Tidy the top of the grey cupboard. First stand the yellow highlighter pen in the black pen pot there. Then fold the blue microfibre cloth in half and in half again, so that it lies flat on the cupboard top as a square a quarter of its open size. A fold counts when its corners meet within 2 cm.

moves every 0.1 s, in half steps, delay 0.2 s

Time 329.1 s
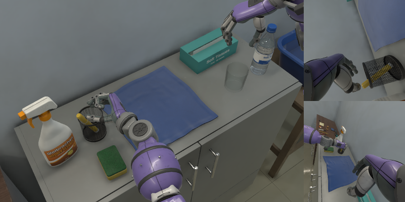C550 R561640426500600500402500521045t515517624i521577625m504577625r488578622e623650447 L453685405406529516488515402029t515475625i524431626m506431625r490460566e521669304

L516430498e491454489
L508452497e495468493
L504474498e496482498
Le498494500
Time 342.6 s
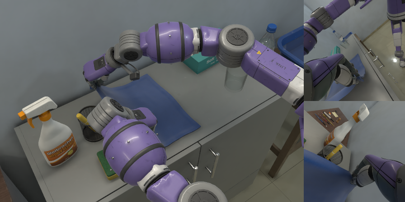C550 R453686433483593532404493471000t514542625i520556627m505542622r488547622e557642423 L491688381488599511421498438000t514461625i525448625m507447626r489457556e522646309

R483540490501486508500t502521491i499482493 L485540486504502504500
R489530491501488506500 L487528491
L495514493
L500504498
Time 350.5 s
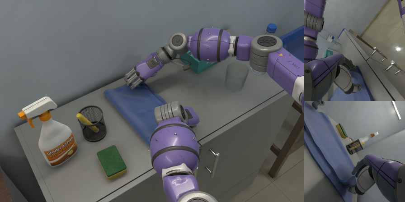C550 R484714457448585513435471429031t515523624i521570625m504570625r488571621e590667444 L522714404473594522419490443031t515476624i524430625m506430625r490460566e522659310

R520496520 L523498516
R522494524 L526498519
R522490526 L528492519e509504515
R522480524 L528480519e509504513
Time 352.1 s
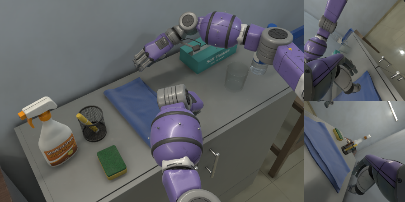C550 R492700466448585513435471429031t515523624i521570625m504570625r488571621e596662446 L520694398477596517426494433031t515476624i524430625m506430625r490460566e519649301

L427478427497480488500
L431480427497480490500
L429482425497478488500
L429482425497480488500
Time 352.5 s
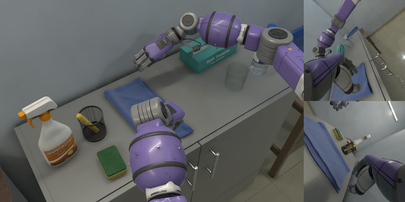C550 R492700466448585513435471429031t515523624i521570625m504570625r488571621e595662446 L506689383483598512436499423031t515476624i524430625m506430625r490460566e516649289

L429484427499480488500e495494453
L431484429499480488500
L436484433499482490500
L445488442499484490500
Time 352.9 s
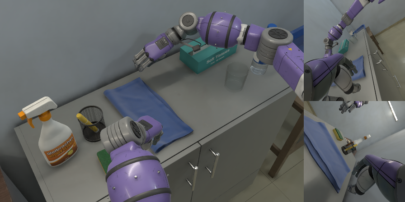C550 R492700466448585513435471429031t515523624i521570625m504570625r488571621e596662446 L492685367490599510448503415031t515476624i524430625m506430625r490460566e515649278

L453490449499486492500
L464492460499490494500
L474494473500494496500
L489498489
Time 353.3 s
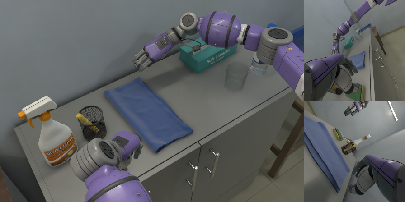C550 R492700466448585513435471429031t515523624i521570625m504570625r488571621e596662446 L482683355496600509458506410031t515476624i524430625m506430625r490460566e514649274

L496500498
hold
hold
R492486495500516496500t500495500i500506500m500506500r500505500
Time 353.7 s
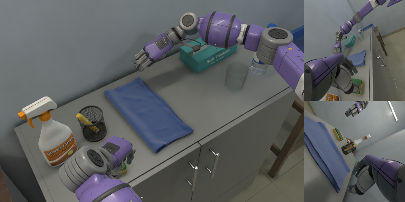C550 R492700466448585513435471429031t515523624i521570625m504570625r488571621e595662446 L479682353497600509459507409031t515476624i524430625m506430625r490460566e514649274

R485474490499530490500t500489500i500511500m500512500r500511500
R483474488497536490500t500489500i500512500m500512500r500511500e510470505
R483484488495538489500
R483494488495538491500i500503500
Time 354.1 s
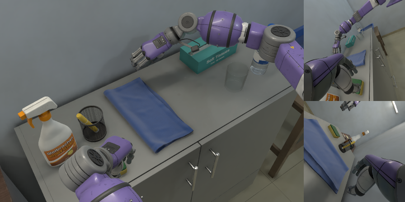C550 R490696465456587520423475441050t515515625i521579625m504580625r488580621e597658446 L479682353497600509459507409031t515476624i524430625m506430625r490460566e514649274

R481496488495538491500
R481498488495538491500
R481498490493538491500
R481498490493538491500
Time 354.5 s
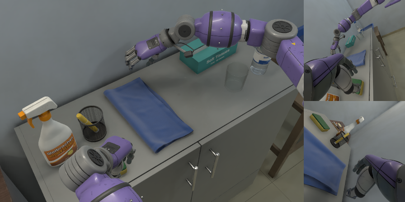C550 R487696463468591527409479465056t515512624i521582625m504583625r488583621e596654446 L479682353497600509459507409031t515476624i524430625m506430625r490460566e514649274

R481500490491538493500
R483500490491538493500
R483500492491538493500
R483500492491538493500
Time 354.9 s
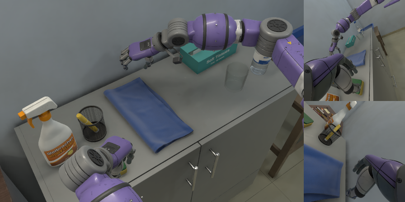C550 R484696461481594529402483492056t515511625i521582625m504583625r488583621e591652445 L479682353497600509459507409031t515476624i524430625m506430625r490460566e514649274

R483502492490536495500
R483502490490538495500e461484484
R483504492490538495500e460484482
R483506492490538497500e460492482
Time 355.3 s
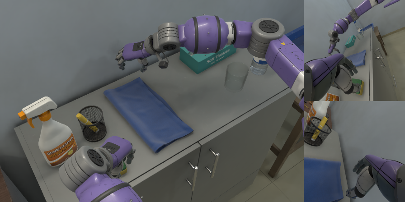C550 R481696459493596525403488519056t515511625i521582625m504583625r488583621e583651442 L479682353497600509459507409031t515476624i524430625m506430625r490460566e515649274

R485512492490538497500
R483512492490538499500
R482512494490536499500
R485518492488536499500
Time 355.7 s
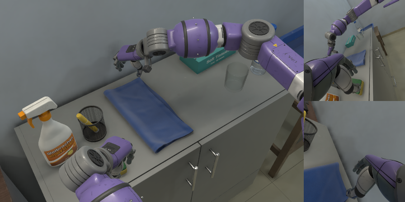C550 R478698458501598519411492546056t515511625i521582625m504583625r488583621e575650438 L479682353497600509459507409031t515476624i524430625m506430625r490460566e514649274

R485520492488538501500
R485522492490538501500
R484524494492538501500
R486528495492536503500
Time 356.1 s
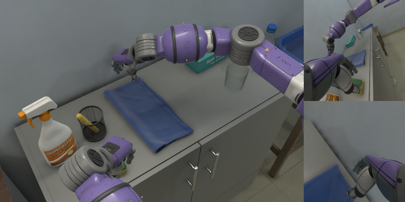C550 R475702456505599510427497568056t515511625i521582625m504583625r488583621e566651433 L479682353497600509459507409031t515476624i524430625m506430625r490460566e515649274

R486526495492534503500
R492518495494522501500
hold
R500500500500502502500
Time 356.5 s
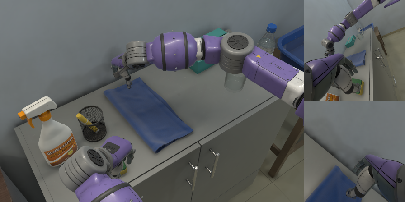C550 R472707454505600503444500583056t515511625i521582625m504583625r488583621e560654427 L479682353497600509459507409031t515476624i524430625m506430625r490460566e514649274

hold
R500500500500500500500
R500504500
R500518500
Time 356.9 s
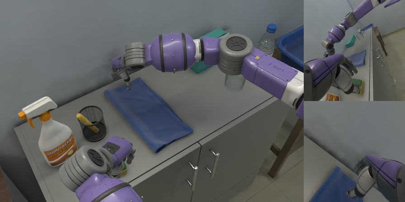C550 R472707454504600503444500583056t515511625i521582625m504583625r488583621e560654427 L479682353497600509459507409031t515476624i524430625m506430625r490460566e515649274

R500534500
R500544500e498514498
R500544500e496512498
R500536500
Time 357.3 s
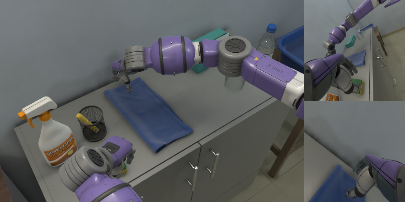C550 R472713454505600503444500583056t515511625i521582625m504583625r488583621e559656427 L479682353497600509459507409031t515476624i524430625m506430625r490460566e514649274

R500528500
R500518500
R500508500
hold
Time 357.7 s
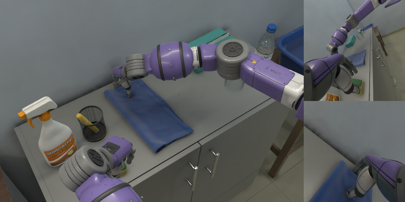C550 R472718454504600503444500583056t515511624i521582625m504583625r488583621e559658426 L479682353497600509459507409031t515476624i524430625m506430625r490460566e514649274

hold
Rt500503500i500497500m500497500r500497500
R502506498t500506500i500495500m500495500r500495500
Ri500495500m500495500
R502506498i500495500m500495500r500495500
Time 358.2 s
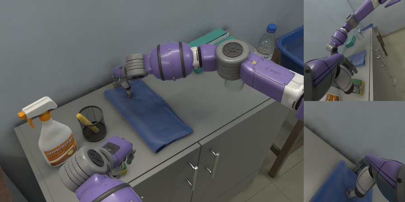C550 R472718454505600502444501583052t515513624i521580625m504580625r488580621e559658426 L479682353497600509459507409031t515476624i524430625m506430625r490460566e514649274

Rt500504500i500495500m500495500r500495500
R502506500t501504500i500495500m500495500
R502506500t501504500i500495500m500495500r500496500
R502506498t501505500i500495500m500495500r500496500
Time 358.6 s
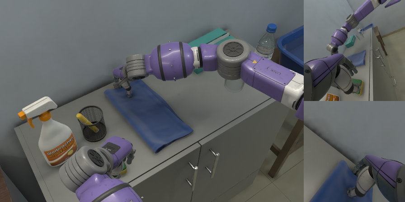C550 R473718453505600502444501583044t514515624i521574625m504574625r488574621e559658427 L479682353497600509459507409031t515476624i524430625m506430625r490460566e514649274

R502506498i500495500m500495500r500496500
R502506498t501505500i500495500m500495500r500496500
Rt501505500i500495500m500495500r500496500
R504506500t501505500i500495500m500495500r500496500
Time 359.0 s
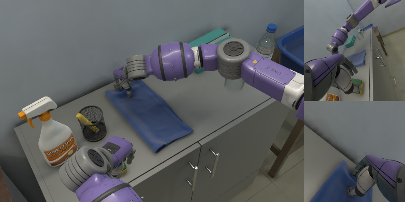C550 R473718453505600503444500583035t514518624i521568625m504568625r488570621e560658427 L479682353497600509459507409031t515476624i524430625m506430625r490460566e514649274

R504506500t501506500i500495500m500495500r500496500
R502508500t501506500i500495500m500495500r500496500
R502508498t500506500i500495500m500494500r500496500
Rt500506500i500495500m500494500r500496500
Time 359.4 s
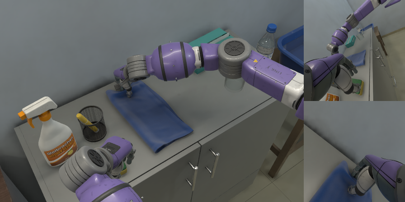C550 R473718452504600503444500583026t515521625i521562626m504562626r488565621e560658428 L479682353497600509459507409031t515476624i524430625m506430625r490460566e514649274

R502508500t501507500i500494500m500494500r500496500
R502508500t501507500i500494500m500494500r500496500
Rt501505500i500494500m500494500r500496500
Rt501502499i500493499m500494499r500496500
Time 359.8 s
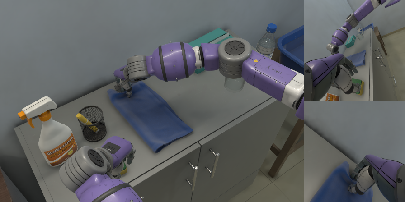C550 R474718452504600502444500583016t514524625i521556626m504555626r488560621e560658428 L480682353497600509459507409031t515476624i524430625m506430625r490460566e514649274

R502508502i500493498m500493499r500496500
Rt501506499i500496499m500498499r500494500
Rt502522495i499490496m500496497r500491500
Rt504537487i498482491m501493494
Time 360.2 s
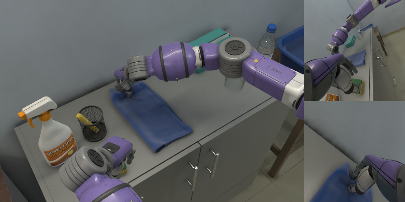C550 R474718452504600503444500583012t514524624i521552626m504550626r488555621e561658428 L479682353497600509459507409031t515476624i524430625m506430625r490460566e514649274

Rt506545479i497476487m501489493
Rm501488494
Ri498477488
R502500498m500487494
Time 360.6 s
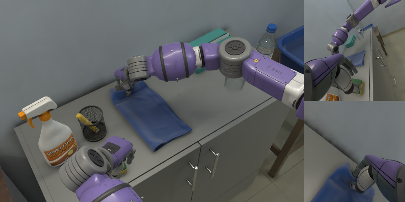C550 R474718452504600503444500583003t514532623i521550625m505551625r488548622e561658428 L479682353497600509459507409031t515476624i524430625m506430625r490460566e514649274

R507486493502500500500t506540480i497476487m500486493
R514468485504500502500i497475487m500485493
R520450476504500504500t506541480
R528438465506500505500m501485492
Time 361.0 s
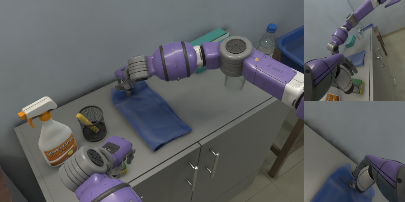C550 R475715450504600504444499583002t514532624i521550625m504550626r488547621e563656430 L479682353497600509459507409031t515476624i524430625m506430625r490460566e514649274

R535436453508500505500t507542479i496474486m501484492
R542434444509500507500e534464521
R548440436509500507500t507543478
R555450431509500507500
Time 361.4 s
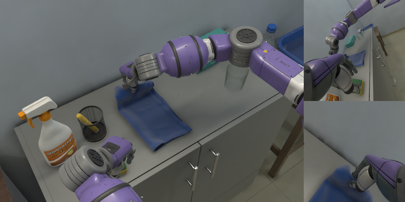C550 R482702442499600510445492583001t514532624i521548625m503549626r488547621e570650435 L479682353497600509459507409031t515476624i524430625m506430625r490460566e514649274

R558470425511502507500
R560488423513502509500
R558512423511500509500
R558532425511500507500t507544478e496508500
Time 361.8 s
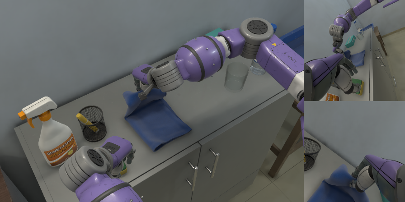C550 R493695427492598518446480582001t514532624i522548625m503549627r488547621e575647438 L479682353497600509459507409031t515476624i524430625m506430625r490460566e515649274

R553548431512502505500e484514494
R546556440510502505500e475522488
R537558449508500505500e475526488
R530554461506500505500 Le500494498
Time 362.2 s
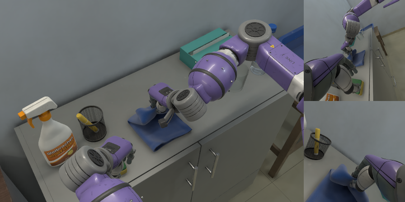C550 R504703414487596526448471580001t514533624i522548625m503550627r488547621e573651437 L479682353497600509459507409031t515476624i524430625m506430625r490460566e514649274

R521548470504500502500
R514534483t507543477
R507520493
R502506498
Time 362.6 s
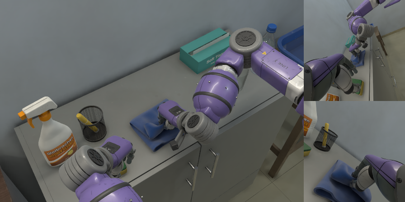C550 R509712408484594529448467579001t514533624i522549625m503550627r488547621e569655435 L479682353497600509459507409031t515476624i524430625m506430625r490460566e514648273

hold
hold
R493486509500502500500
R484470519498504498500
R475456530494506495500
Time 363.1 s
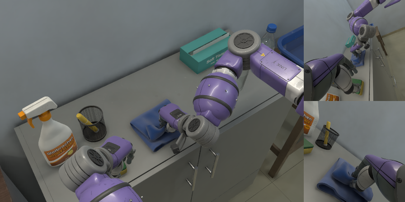C550 R509713408485595529448468579001t514533624i522549625m503550627r488547621e569656435 L479682353497600509459507409031t515476624i524430625m506430625r490460566e514649273

R466450539492508495500
R457448548492510495500
R450448557490512495500e504470500
R443456565488512495500
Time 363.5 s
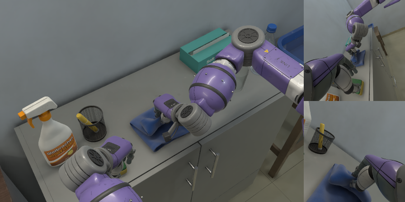C550 R503704414489596526452472583001t514533624i522549625m503550627r488547621e571651436 L479682353497600509459507409031t515476624i524430625m506430625r490460566e514649273

R441468569489510493500
R448486563491506493500
R454496556490502495500
R465506547492500497500
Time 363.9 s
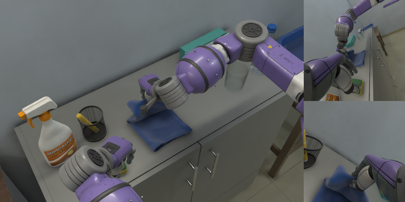C550 R492696427496598519457481588001t513533624i522548625m503550627r488547621e569648435 L479682353497600509459507409031t515476624i524430625m506430625r490460566e515648273

R477510534494500497500
R495504506500500500500
R516494477506500503500
R532492457510500505500e510488505
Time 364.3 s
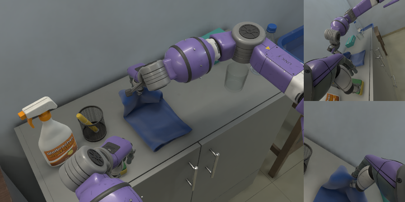C550 R486697435499599513457487590001t513533624i522548625m503550627r488547621e568648434 L479682353497600509459507409031t515476624i524430625m506430625r490460566e515648273

R541498448509500507500
R548512438511500507500
R551528433512502505500
R549540434512502505500
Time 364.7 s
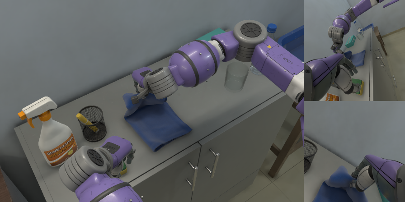C550 R493696426494598520458480588001t513533624i522548625m503550627r488547621e570648435 L479682353497600509459507409031t515476624i524430625m506430625r490460566e515648274

R546550438512500505500
R539552450510500505500
R532552459506500503500e479522486
R523544470504502502500
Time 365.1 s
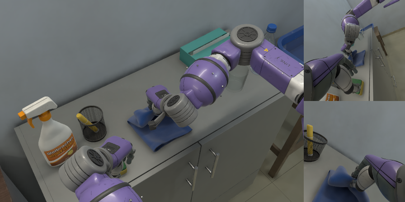C550 R502704414490595528459470586001t513533624i522548625m503550627r488547621e567653433 L479682353497600509459507409031t515476624i524430625m506430625r490460566e515648274

R516536479504500500500
R507522489
R502508496
hold
